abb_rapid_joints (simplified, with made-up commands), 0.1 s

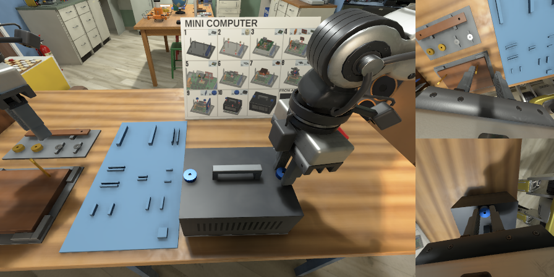R joints 121 52 -108 136 -72 82 167, 294 -165 102, 0 0 -100, -100 -4 0, 23. L joints 120 63 -107 106 -74 96 8, 410 300 147, -1 0 -100, -57 -82 0, 44. Torso joints 380. Base. Head -6 45. Camera 122 -8 371, 71 -7 -70, -10 -100 0
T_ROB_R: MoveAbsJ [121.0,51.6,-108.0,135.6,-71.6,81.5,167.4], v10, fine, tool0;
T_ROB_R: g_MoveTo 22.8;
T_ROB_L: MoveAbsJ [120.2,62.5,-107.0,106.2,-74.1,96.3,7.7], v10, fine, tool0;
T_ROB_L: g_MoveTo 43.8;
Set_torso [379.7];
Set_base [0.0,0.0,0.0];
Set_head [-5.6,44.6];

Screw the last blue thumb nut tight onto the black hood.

T_ROB_R: MoveAbsJ [121.0,51.8,-108.0,135.8,-71.6,81.6,167.4], v20, fine, tool0;
T_ROB_R: g_MoveTo 37.8;
T_ROB_L: MoveAbsJ [120.2,62.5,-107.0,106.1,-74.1,96.2,7.6], v10, fine, tool0;
